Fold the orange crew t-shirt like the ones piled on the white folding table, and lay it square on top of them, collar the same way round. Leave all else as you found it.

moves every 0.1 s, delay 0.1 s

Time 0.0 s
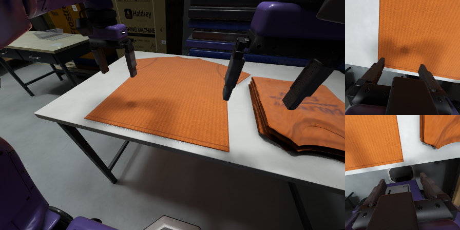C545 R536540295500600500597500475094e580512229 L454552348500600500597500475094e451511265 E515544

hold
R500499500 L500499500
R500496500e500496500 L500495500e500496500
R500491500e500491500 L500491500e500491500
R500484500e500484500 L500485500e500484500
R500479500e500478500 L500479500e500478500
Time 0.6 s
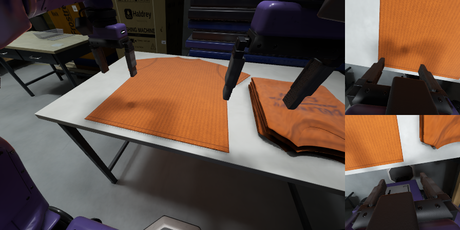C545 R536540295500600500597500475094e580512228 L454552348500600500597500475094e450511265 E515544

R500473500e500474500 L500474500e500474500
R500469500e499471500 L500469500e499472501
R500466500e497470500 L500466500e499471501
R500466500e497470500 L500465500e499471501
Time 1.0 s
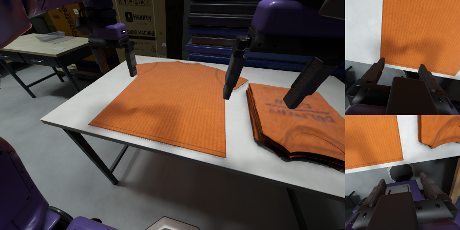C545 R536539295500600500597500475094e580513229 L454551348500600500597500475094e450512265 E515544

R500468499e498471500 L500468500e500471500
R500470499e500471500 L500470500e500472500
R500471500e500472500 L500471500e500472500
R500472500e500472500 L500472500e500472500
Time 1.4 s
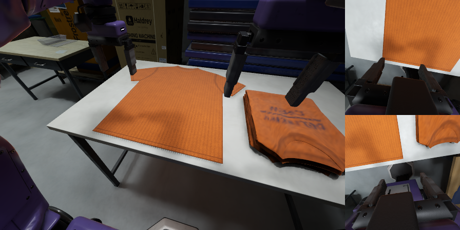C545 R536538295500600500597500475094e579513228 L454550348500600500597500475094e450512265 E515544

R500472500e500472500 L500472500e500472500
R500473500e500472500 L500473500e500472500
R500473500e500472500 L500473500e500472499
R500472500e500472500 L500472499e500472500
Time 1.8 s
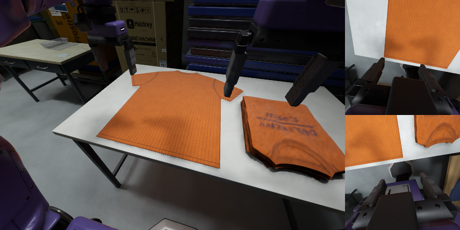C545 R536538295500600500597500475094e579513229 L454550348500600500597500475094e450512266 E515544

R500472500e500472500 L500472499e500472500
R500472500e500472500 L500472500e500472500
R500472500e500472500 L500471500e500472500
R500472500e500472500 L500472500e500472500
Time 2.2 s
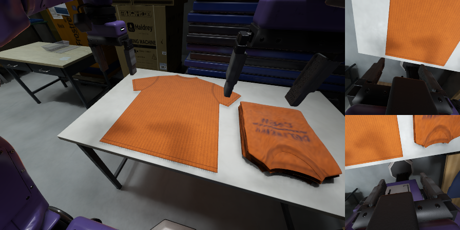C545 R536538295500600500597500475094e579512229 L454550348500600500597500475094e450511265 E515544

R500472500e500472500 L500472500e500472500
R500473500e501472500 L500473500e500472500
R500472500e501472500 L500472500e500472500
R500472500e501472500 L500472500e500472500
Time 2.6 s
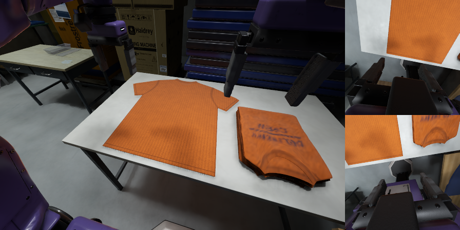C545 R536538295500600500597500475094e579512229 L454550348500600500597500475094e450511265 E515544

R500472500e500472500 L500473500e500472500
R500472500e500472500 L500472500e500472500
R500472500e500472500 L500472500e500472500
R500472499e500472500 L500471500e500472500
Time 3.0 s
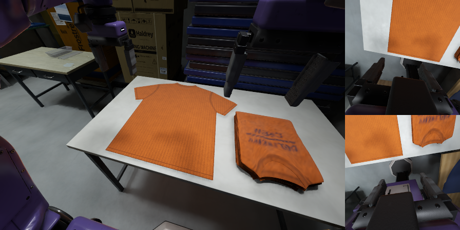C545 R536538295500600500597500475094e579513229 L454550348500600500597500475094e450512265 E515544

R500473499e500472500 L500473500e500472500
R500473500e500472500 L500473500e500472500
R500475500e501472500 L500475500e501472499
R500478500e503473500 L500478500e501471498
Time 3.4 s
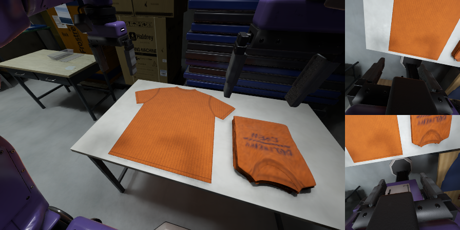C545 R536538295500600500597500475094e579513229 L454551348500600500597500475094e450512265 E515544

R500483500e503478500 L500483500e501477498
R500489500e502486500 L500489499e501485499
R500494500
hold
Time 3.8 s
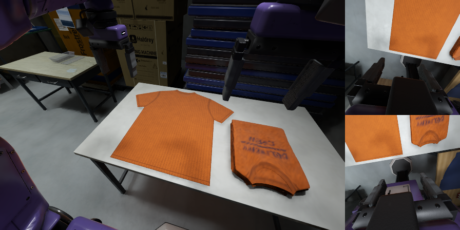C544 R536540295500600500597500475094e580512229 L454552348500600500597500475094e450511265 E515544

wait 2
L500499500
B500500506
B500500517
B500500531
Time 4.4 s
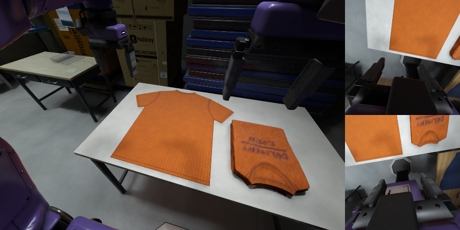C545 R536540295500600500597500475094e580512229 L454552348500600500597500475094e451511265 E515544

L498500500 B500500544
L497500500 B500500556
R498500500 B500500566
R498500500 B500500574
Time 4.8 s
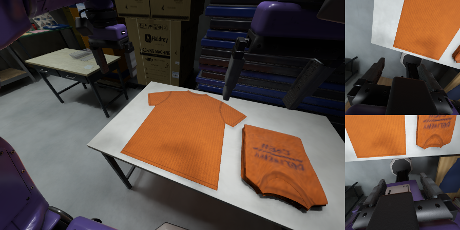C545 R536540295500600500597500475094e579512230 L454552348500600500597500475094e449511264 E515544

L499500499 B500500579
B500500582
B500500582
L499499500 B500500580
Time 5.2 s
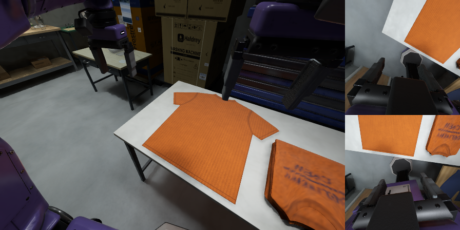C545 R535540295500600500597500475094e579512231 L453552348500600500597500475094e449511263 E515544

B500500575
B500500567
B500500558
B500500548
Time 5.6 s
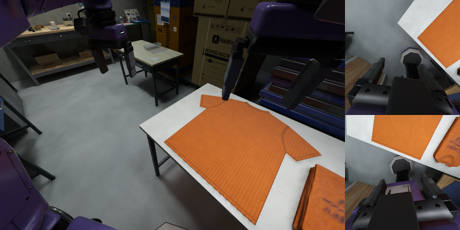C545 R535540295500600500597500475094e580512229 L453552348500600500597500475094e450511265 E515544

L502500499 B500500535
L502500500 B500500521
R502500499 B501500508
L503499500 B508500501
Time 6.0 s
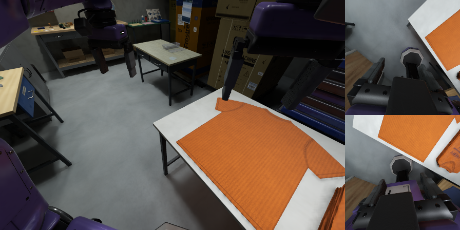C545 R535540295500600500597500475094e580512229 L453552348500600500597500475094e451511265 E515544

B520500499
B534500499
B546500500
B556500500
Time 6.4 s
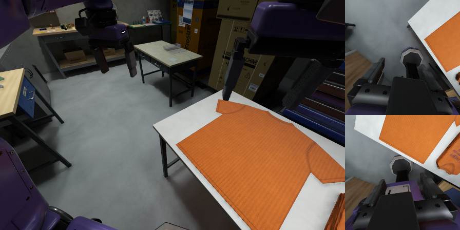C544 R536540295500600501597500475094e580512230 L454551348500600501597500475094e451511267 E515544

B563500500
B567500500
B569500500
L500500500 B568500500
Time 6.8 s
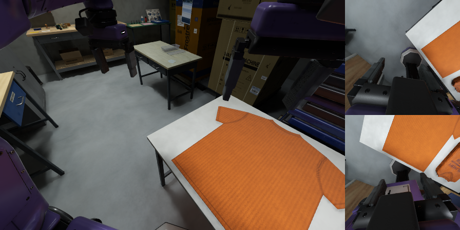C544 R536540295500600500597500475094e581512232 L454552348500600500597500475094e451511269 E515544

B563500499
R500499500 B556500499
B547500500
B536500500
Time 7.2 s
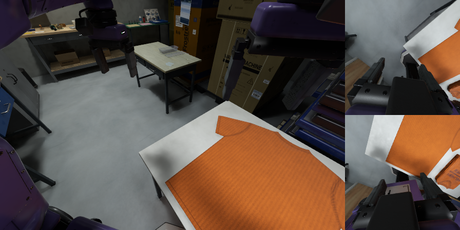C545 R536540295500600500597500475094e579512227 L454552348500600500597500475094e450511264 E515544

B522500500
hold
hold
hold
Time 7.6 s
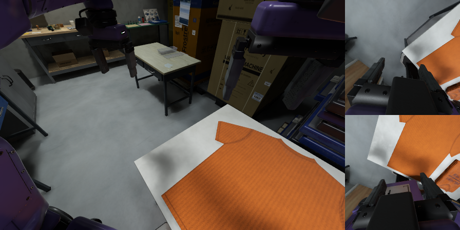C545 R536540295500600500597500475094e579512227 L454552348500600500597500475094e450511264 E515544

hold
hold
hold
E490503
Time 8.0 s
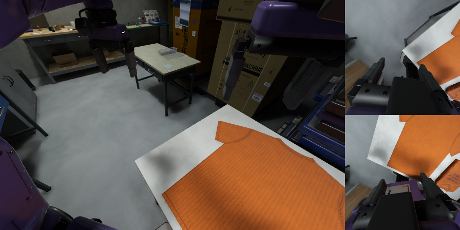C545 R536540295500600500597500475094e580512228 L454552348500600500597500475094e450511265 E515544

E466512
E432525
E399537
E376545
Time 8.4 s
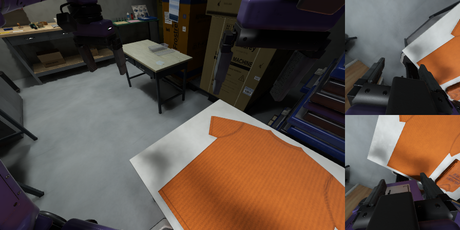C548 R525538300500600500600500490094e579511241 L436551341500600500600500490094e445510258 E506547

E370547
E380543
E408533
E444520
